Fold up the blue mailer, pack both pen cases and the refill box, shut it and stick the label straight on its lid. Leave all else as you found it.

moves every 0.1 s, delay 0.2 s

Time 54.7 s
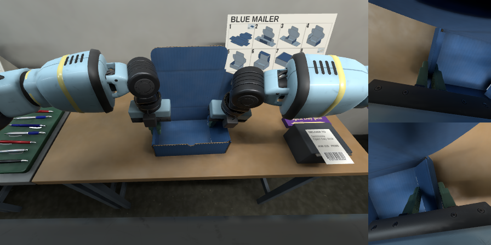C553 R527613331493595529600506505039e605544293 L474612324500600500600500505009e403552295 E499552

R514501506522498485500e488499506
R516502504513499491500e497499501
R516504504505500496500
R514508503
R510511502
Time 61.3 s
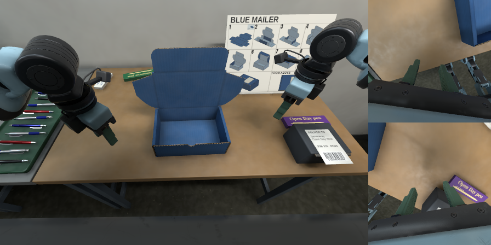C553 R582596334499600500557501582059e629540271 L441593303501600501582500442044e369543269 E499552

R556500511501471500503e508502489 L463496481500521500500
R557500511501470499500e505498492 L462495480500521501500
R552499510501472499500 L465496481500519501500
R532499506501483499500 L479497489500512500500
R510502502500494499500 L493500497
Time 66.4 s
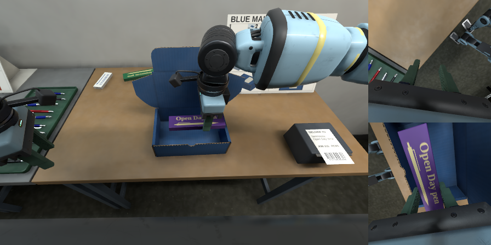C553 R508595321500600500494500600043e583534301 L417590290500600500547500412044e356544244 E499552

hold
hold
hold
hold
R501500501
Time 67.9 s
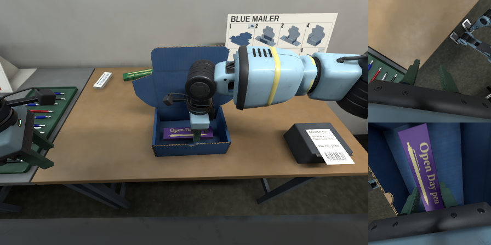C553 R507616322500600500495500600043e581544302 L417590290500600500547500412044e356544244 E499552

hold
hold
hold
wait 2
R504473503 L486502516500497500504
R510448506500501500500 L472503532500494500508
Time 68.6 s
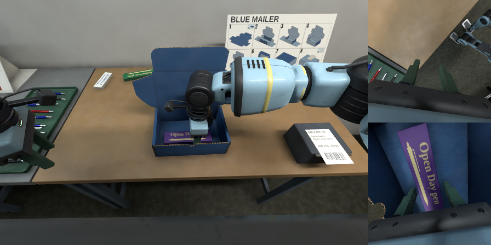C553 R507620322500600500495500600061e581548302 L417590290500600500547500412044e356544244 E499552

R522444505500505500500e522469492 L466504538500493500500
R535454500500508500500e532472487 L467504538500494500505
R545471487500510500500 L468504538500494500500
R550488472500510500500 L468504538500493501504
R549499462499510500500 L467503538501493501500e506498515
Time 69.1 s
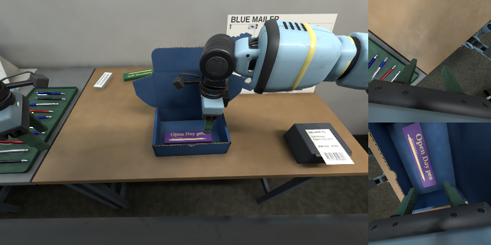C553 R517598324500600500502500600061e591536299 L403592305500600500555499416057e357545245 E499552

R547503458499511500500 L467503538501494500504e507497517
R547503457499511499500 L467503538501494500500
R548502459499511499500 L467504538501493501504
R552497466500511500500e545503448 L467503539501493501500
R555494473499510500500e543504441 L468504538500494500504
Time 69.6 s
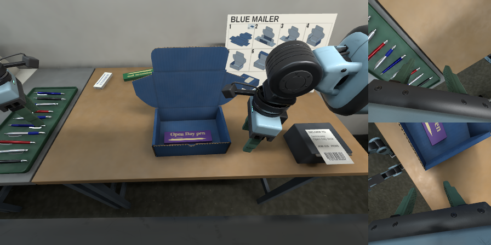C553 R547596302500600500524500597061e623536276 L383594328501600499566499425069e361545256 E499552

R554489486499510500500 L470504536500494500500
R552485498500509500500 L471504534501494501500
R536489502499506499500 L480504524501496501500
R514495502 L492501510
R502499501
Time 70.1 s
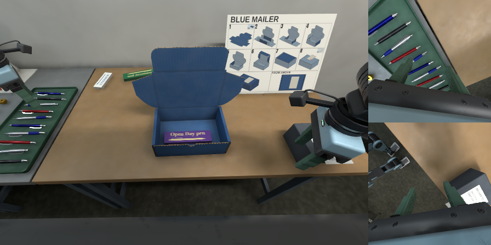C553 R573591293499600501540500592061e639539252 L367596346501600499574499432073e370545270 E499552

hold
hold
hold
hold
hold
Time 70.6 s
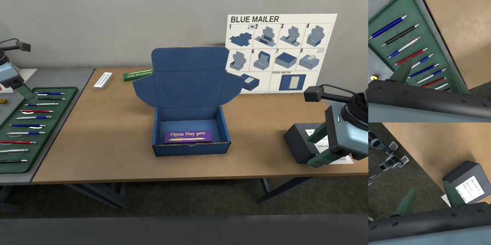C553 R577590294500600500542500591061e640539249 L365596348500600500574500433073e371545272 E499552

R501500500
hold
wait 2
B500501498
B502503490
B505507477
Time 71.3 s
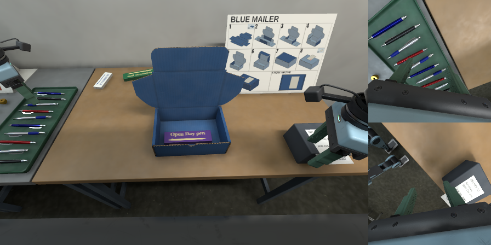C553 R577590294500600500542500591061e640539249 L365596348500600500574500433073e371545272 E499552

B507512462
B510516450
B512519440
B513521433
B514522429
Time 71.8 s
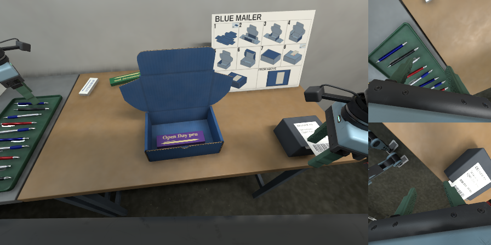C553 R577590294500600500542500591061e640539246 L365596348500600500575500433073e372545276 E499552

B515521429
B514520432
R500501501 B512519437
B510517446
B508513458
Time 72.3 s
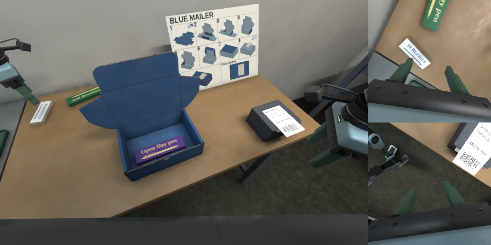C553 R577590294500600500542500591061e640539249 L365596348500600500574500433073e372545272 E499552

L500500500 B506509471
B503505485
hold
hold
hold
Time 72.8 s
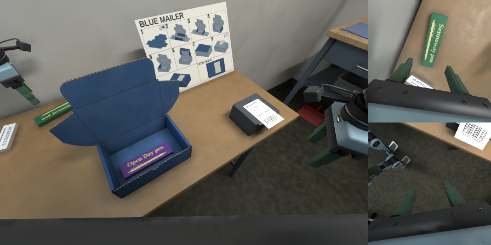C553 R577590294500600500542500591061e640539249 L365596348500600500574500433073e372545272 E499552

hold
hold
hold
hold
L502521501
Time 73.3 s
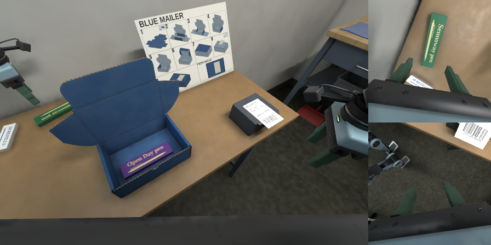C553 R577590294500600500542500591061e640539249 L365596348500600500574500433073e371545272 E499552

L504542503
L504546503
L503538502
L502531500
L501525500
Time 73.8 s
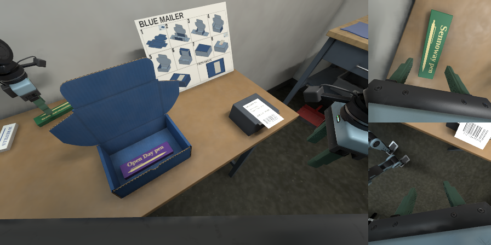C553 R577590294500600500542500591061e640539249 L367612349500600500574500433073e373551273 E499552

L500514500
hold
L500500500
L500500500500500500460
L500500500500500500460
L501500500500500500465
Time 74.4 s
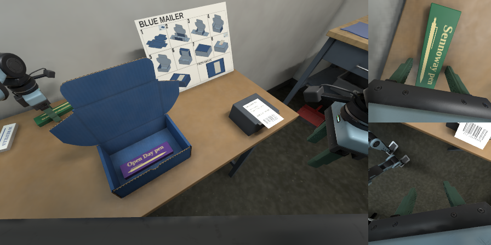C553 R577590294500600500542500591061e640539249 L367620349500600500574500433073e374556273 E499552

hold
hold
hold
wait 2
L504476499e496487498
L511452498500502500500e493477495
